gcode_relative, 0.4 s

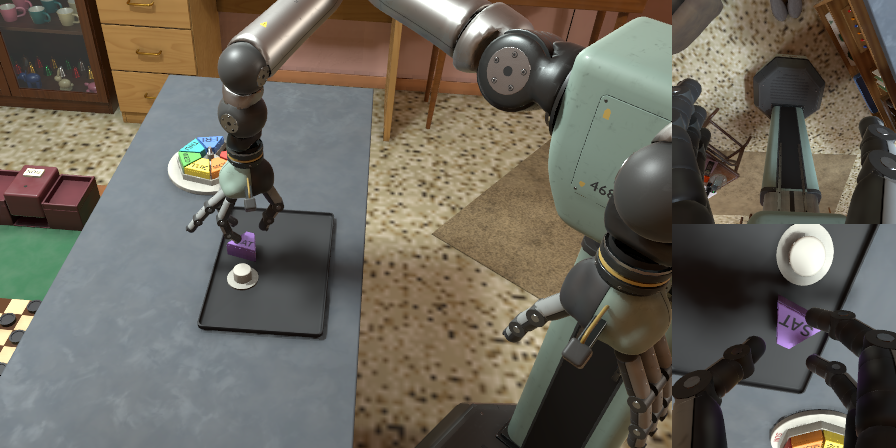R 349 -549 75, 1 0 -100, 86 -51 1, 110, tips 0 -25 145, 23 26 146, 0 103 128, -23 26 147. L 406 63 315, 0 0 -100, 0 -100 0, 126, tips 0 76 145, 23 -74 147, 0 -74 147, -23 -74 147. Base. Camera 852 140 836, -54 -51 -67, -71 70 4

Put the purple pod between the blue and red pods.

T1 G91 G1 X0.0 Y-2.5 Z-10.6 A0.0 B0.1 C-0.5 S110.5
